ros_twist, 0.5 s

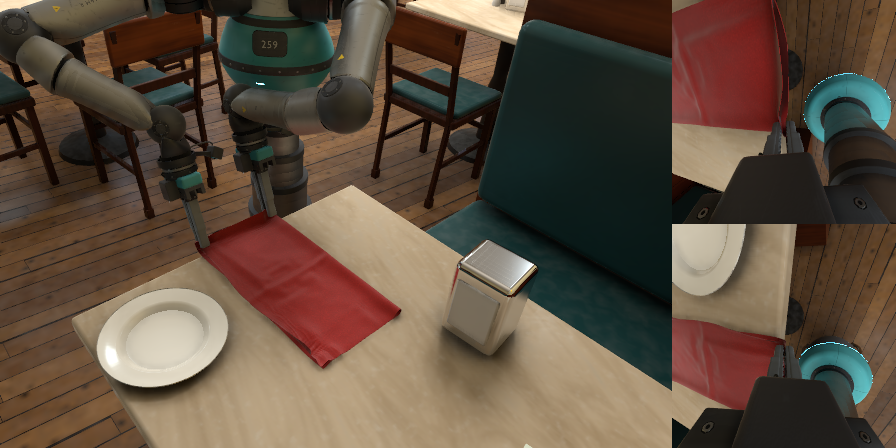R 297 -108 773, 25 24 -94, -66 -67 -35, 2. L 185 4 774, 23 24 -94, -66 -68 -33, 8. Camera 1052 160 1429, -79 -1 -62, -5 100 5

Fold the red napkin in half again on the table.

right_twist: {linear: {x: 0.000, y: 0.000, z: 0.036}, angular: {x: 0.00, y: 0.00, z: 0.00}}
right_gripper: {position: 0.006}
left_twist: {linear: {x: 0.001, y: 0.001, z: 0.036}, angular: {x: 0.00, y: 0.00, z: 0.00}}
left_gripper: {position: 0.006}
